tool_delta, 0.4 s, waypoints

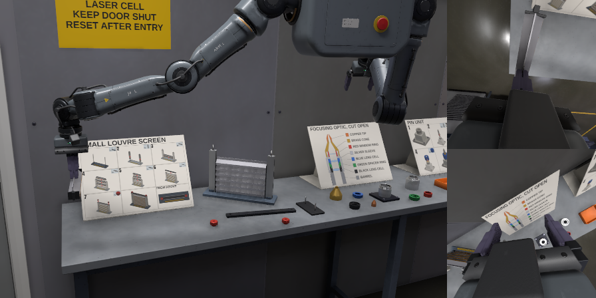R 602 180 1773, 2 85 53, 100 -3 1, 94. L -461 410 1183, 0 100 0, 96 0 30, 1. Base. Camera 643, 1 26 97, 100 -2 0

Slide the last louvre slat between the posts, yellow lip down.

R500500500 L513532481506502490499 B500500500
